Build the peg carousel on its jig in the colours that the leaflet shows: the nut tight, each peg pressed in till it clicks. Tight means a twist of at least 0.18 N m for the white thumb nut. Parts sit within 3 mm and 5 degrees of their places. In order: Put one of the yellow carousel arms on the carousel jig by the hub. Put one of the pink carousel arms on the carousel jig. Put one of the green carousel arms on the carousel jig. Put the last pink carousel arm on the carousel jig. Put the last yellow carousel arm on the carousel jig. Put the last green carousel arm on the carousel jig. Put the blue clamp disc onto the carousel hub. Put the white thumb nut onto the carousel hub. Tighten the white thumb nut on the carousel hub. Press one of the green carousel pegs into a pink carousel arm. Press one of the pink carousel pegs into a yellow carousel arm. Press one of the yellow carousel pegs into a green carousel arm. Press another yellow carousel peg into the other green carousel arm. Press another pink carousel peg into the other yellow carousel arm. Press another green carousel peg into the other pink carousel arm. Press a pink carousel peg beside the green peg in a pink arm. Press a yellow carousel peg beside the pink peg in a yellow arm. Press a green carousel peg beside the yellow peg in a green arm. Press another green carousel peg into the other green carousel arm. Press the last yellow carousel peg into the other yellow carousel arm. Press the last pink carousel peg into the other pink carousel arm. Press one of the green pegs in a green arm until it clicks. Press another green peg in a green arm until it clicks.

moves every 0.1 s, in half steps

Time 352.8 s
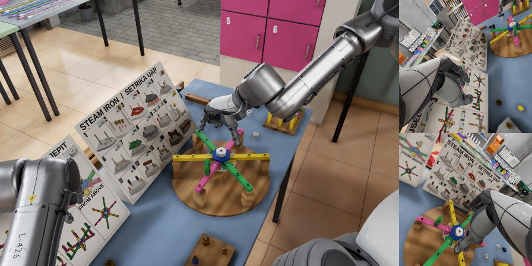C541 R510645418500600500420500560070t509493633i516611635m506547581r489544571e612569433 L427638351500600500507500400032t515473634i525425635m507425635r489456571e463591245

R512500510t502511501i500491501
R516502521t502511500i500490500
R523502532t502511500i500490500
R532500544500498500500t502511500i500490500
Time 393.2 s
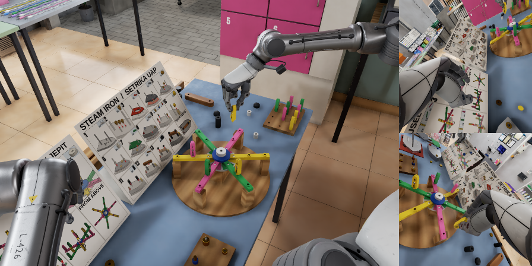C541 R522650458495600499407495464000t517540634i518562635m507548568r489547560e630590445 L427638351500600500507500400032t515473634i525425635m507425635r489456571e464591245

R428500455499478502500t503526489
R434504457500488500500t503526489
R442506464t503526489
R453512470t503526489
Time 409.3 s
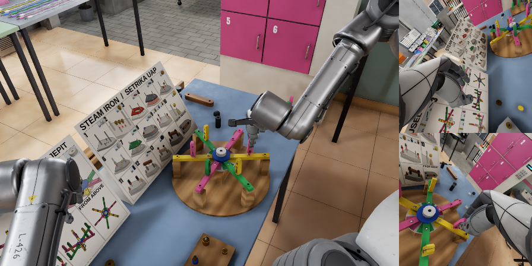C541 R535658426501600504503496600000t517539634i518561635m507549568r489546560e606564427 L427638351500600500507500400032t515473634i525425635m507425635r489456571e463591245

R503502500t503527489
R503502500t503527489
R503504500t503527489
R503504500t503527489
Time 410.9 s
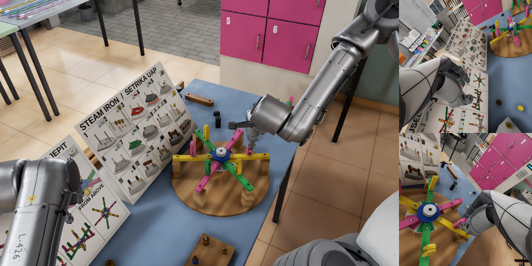C541 R535661427501600504503496600000t517539634i518561635m507549568r489546560e605566428 L428638351500600500507500400032t515473634i525425635m507425635r489456571e463591246

R504512498t503527489
Rt503527489
R506510499500500500500t503526489
R504508501t503526489
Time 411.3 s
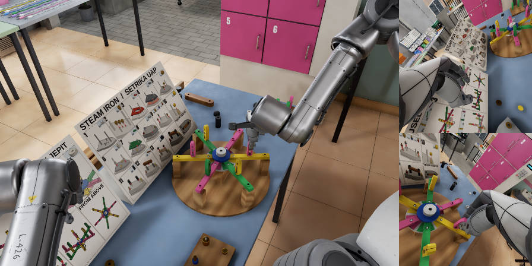C541 R536661426501600505503495600000t517539634i518561635m507549568r489546560e605566428 L428638351500600500507500400032t515473634i525425635m507425635r489456571e463591246

R503502500t503526489
R503498500t503526489
R503492500t503526489
R503490500t503527489
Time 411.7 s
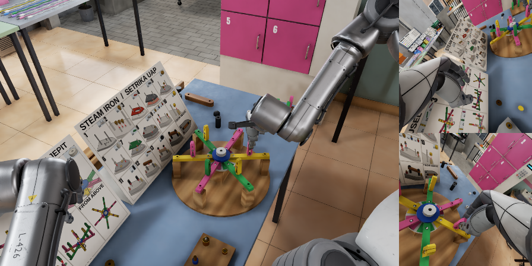C541 R535660427501600504503496600000t517539634i518561635m507549568r489546560e606565428 L427638351500600500507500400032t515473634i525425635m507425635r489456571e463591246

Rt503527489
Rt503527489
Rt503527489
Rt503527489
R504500498t501514495i502486494
R504502498t500501500i500499500
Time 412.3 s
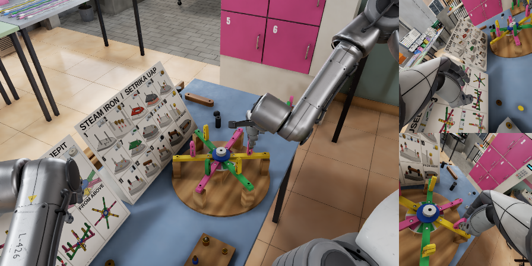C541 R536660427501600504503496600000t517539634i518561635m507549568r489546560e606565428 L427638351500600500507500400032t515473634i525425635m507425635r489456571e463591245

R503502500t500499500i500501500
hold
Rt500500499i500500499
R503496500t500500499i500501500
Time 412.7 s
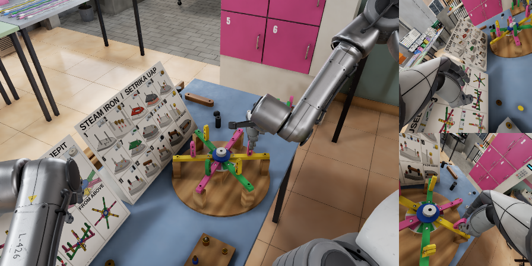C541 R536660427501600504503496600003t516536634i518563635m507549568r489546560e606565428 L428638351500600500507500400032t515473634i525425635m507425635r489456571e463591245

R503492500t499496500i499505500m500500501r500500501
R503486500t499494500i499507500m500501504r500498505e498490493
R503480500t499495500i499505500m500499507r500497507
R503474500t500498500m500496506r500497507
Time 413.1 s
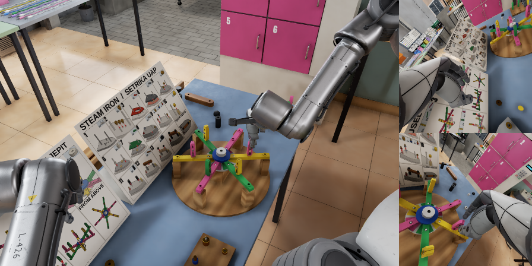C541 R536657427501600504503496600011t515531634i517569636m507548573r489544566e606563427 L427638351500600500507500400032t515473634i525425635m507425635r489456571e463590245

R505464504t500501500m500498506r500499506
R507456511m500500506r500500504
R514458527500498500500
R524472547500494500500r500500502
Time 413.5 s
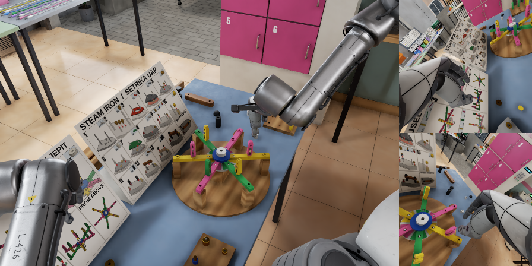C541 R537649430501600504502496600010t516532634i517569636m507547579r489543570e612559427 L427638351500600500507500400032t515473634i525425635m507425635r489456571e463590245

R533488565500488500500r500500501
R537498576500480500500e571514529
R538502577499472502500e580518528
R538502574499468502500e583522528
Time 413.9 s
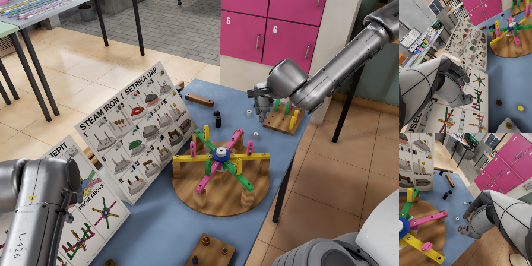C541 R545649448500600503484497599010t516532634i517569636m507547580r489543571e628562433 L428638351500600500507500400032t515473634i525425635m507425635r489456571e463591245

R539502570500468500500e580524526
R537504566499468502500e575526519
R532502562499468502500
R532502562499468502500
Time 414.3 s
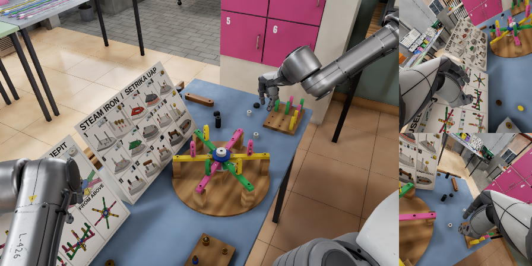C541 R552649462500600502461498592010t516532634i517569636m507547580r489543571e644566437 L428638351500600500507500400032t515473634i525425635m507425635r489456571e463591245

R531500561499468502500
R532498559499468502500
R532500559499468502500
R531500561499468502500e533512501
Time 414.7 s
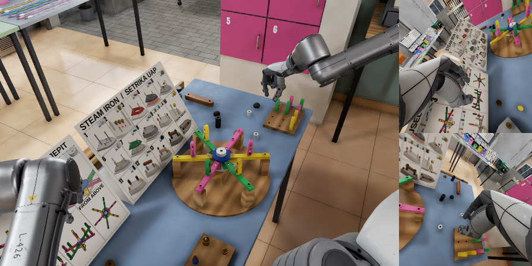C541 R557650474500600501442499581010t516532634i517569636m507547580r489543571e656571438 L428638351500600500507500400032t515473634i525425635m507425635r489456571e463591245

R531500564502468501500e524506499
R533500565500468500500
R537502569500470500500
R539502573500470500500
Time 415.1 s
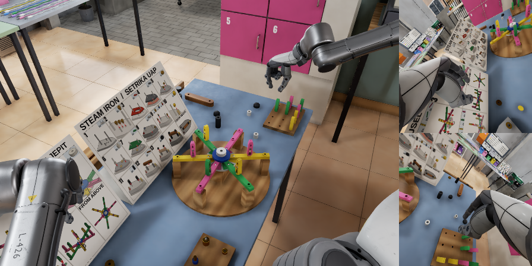C541 R565650491500600500422500563010t516532634i517569636m507547580r489543571e661572438 L427638351500600500507500400032t515473634i525425635m507425635r489456571e463591245

R541502574500470500500
R538502577500472500500
R536518570500480500500
R532546559
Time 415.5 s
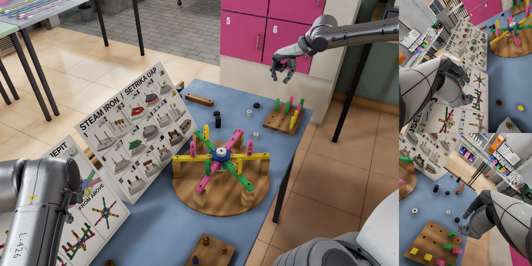C541 R572652506500600500413500549010t516532634i517569636m507547580r489543571e661580441 L428638351500600500507500400032t515473634i525425635m507425635r489456571e464591245

R523564542501498498500
R511570519e483538515
R503564503e486528511
R503550497e488524508
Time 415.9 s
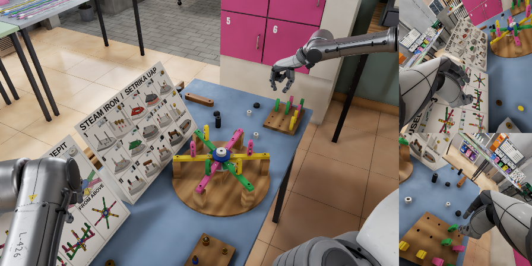C541 R575668511501600499412501548010t516532634i517569636m507547580r489543571e659589445 L428638351500600500507500400032t515473634i525425635m507425635r489456571e464590245

R503540497e491520505
R501538498e489520507
R501532498
R503528497
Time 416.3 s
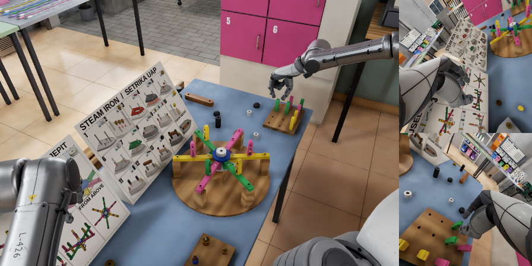C541 R575677511501600500412501548010t516532634i517569636m507547580r489543571e657593446 L428638351500600500507500400032t515473634i525425635m507425635r489456571e464590245

R503522497
R503518497
R503514500
R503508500
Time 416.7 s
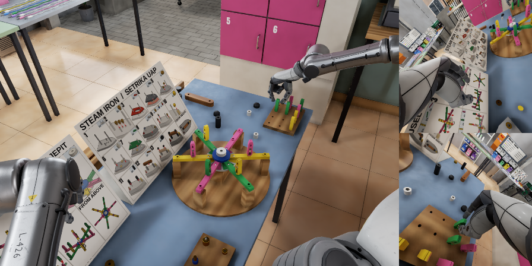C541 R575680511501600500412501548010t516532634i517569636m507547580r489543571e657595446 L428638351500600500507500400032t515473634i525425635m507425635r489456571e464590245

R503504500
hold
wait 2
Rt500502500i500496500
Rt500504500i500495500
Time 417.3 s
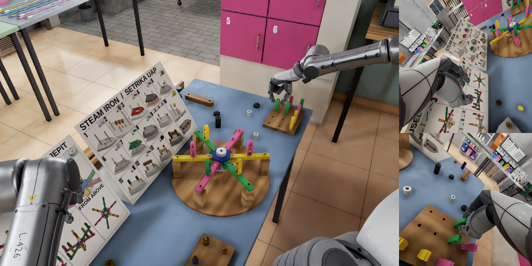C541 R575681511501600500412500548010t516532634i517569636m507547580r489543571e657595446 L428638351500600500507500400032t515473634i525425635m507425635r489456571e464590245

Ri500494500
Rt501504500i501494500
Rt501503500i501494500
Rt501503500i501494500
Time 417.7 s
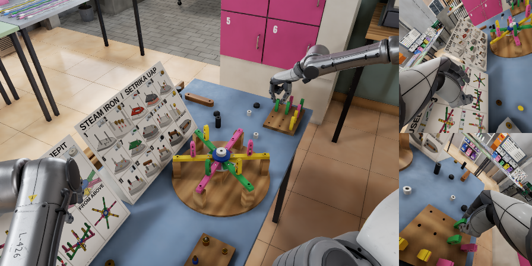C541 R575681511501600500412500548002t516536634i517562636m507547580r489543571e657595446 L428638351500600500507500400032t515473634i525425635m507425635r489456571e464590245

Rt500505499i501493498
Rt502516495i503484493m500500497r500500497
Rt503526489i505475487
Rt503528488i505474487m500500496r500500497
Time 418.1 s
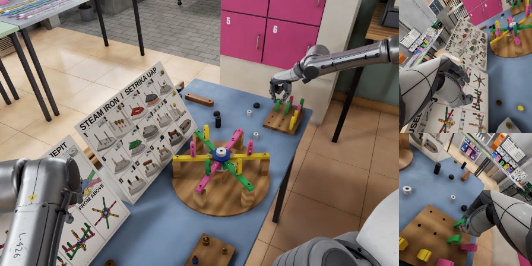C541 R575681511501600500412500548000t516537634i518560635m507547578r489543569e657595446 L428638351500600500507500400032t515473634i525425635m507425635r489456571e464590245

Rt503528488i505473487m500500497r500500497
R503496497t503528488m500500497r500500497
R501494498t503527488m500500497r500500497
R503490500t503527489m500500497r500501497
